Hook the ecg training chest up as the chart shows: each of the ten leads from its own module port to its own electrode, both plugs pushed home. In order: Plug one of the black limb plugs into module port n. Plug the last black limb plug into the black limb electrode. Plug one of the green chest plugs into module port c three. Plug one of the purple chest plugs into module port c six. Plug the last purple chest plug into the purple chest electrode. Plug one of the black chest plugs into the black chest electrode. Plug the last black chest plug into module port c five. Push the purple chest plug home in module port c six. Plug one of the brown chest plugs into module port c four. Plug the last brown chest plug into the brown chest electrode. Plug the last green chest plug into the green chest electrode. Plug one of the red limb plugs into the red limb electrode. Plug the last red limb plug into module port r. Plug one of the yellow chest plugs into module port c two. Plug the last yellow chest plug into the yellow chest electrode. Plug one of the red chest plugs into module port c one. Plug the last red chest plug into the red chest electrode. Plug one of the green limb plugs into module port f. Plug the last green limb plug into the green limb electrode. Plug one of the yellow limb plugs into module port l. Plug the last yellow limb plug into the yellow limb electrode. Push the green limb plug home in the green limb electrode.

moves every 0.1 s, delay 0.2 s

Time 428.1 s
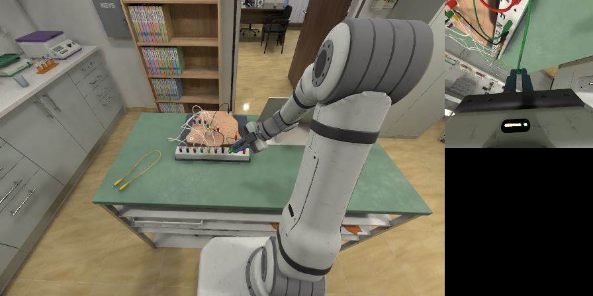C548 R510633370426567501540546421011e544523306 E500548

R510488509514491495500
R509487509514490495500
R510487509514490494500
R511487510514490494500
R511488509513490494500
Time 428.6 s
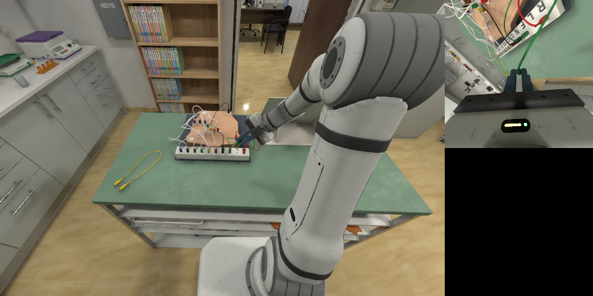C548 R515625375432573507559561447011e544521301 E500548

R510489509513490494500
R510489509513490494500
R511488508513489494500
R510488509513489493500
R509488510513490493500
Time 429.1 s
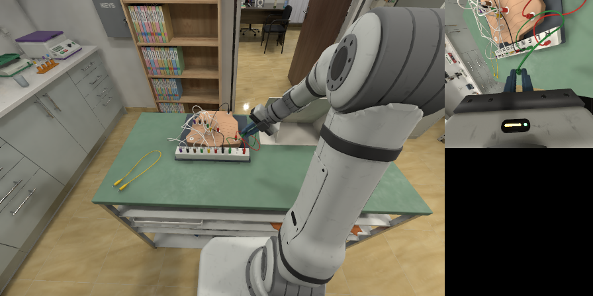C548 R521619379438578513574563476011e544519296 E500548

R509488509513490493500
R510488508513490493500
R511487509512490492500
R511487510512490492500
R511487510512489492500
